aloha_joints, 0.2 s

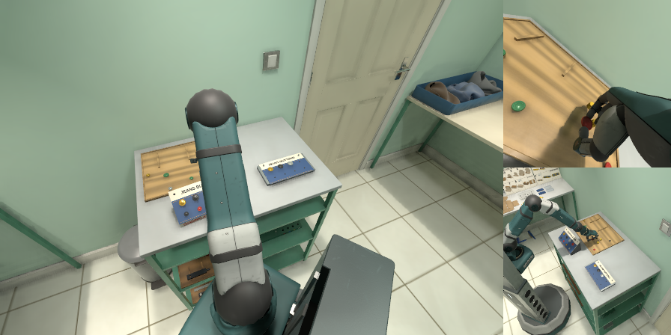R joints 47 41 105 -2 0, 482 -423 34, 0 0 -100, 68 -73 0, 10, tips 18 29 106, 18 64 108, 7 43 70. Torso joints 655. Base. Head -60 46. Camera -19 103 748, 35 -60 -72, -87 -50 0
[0.813, 0.709, 1.824, -0.041, 0.004, 0.10, 0.018, 0.029, 0.106, 0.018, 0.064, 0.108, 0.007, 0.043, 0.070, 0.655, 0.000, 0.000, 0.000, -1.049, 0.800]

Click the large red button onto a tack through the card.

[0.875, 0.662, 1.845, -0.011, 0.004, 0.08, 0.018, 0.030, 0.105, 0.018, 0.061, 0.107, 0.007, 0.043, 0.069, 0.655, 0.000, 0.000, 0.000, -1.048, 0.800]
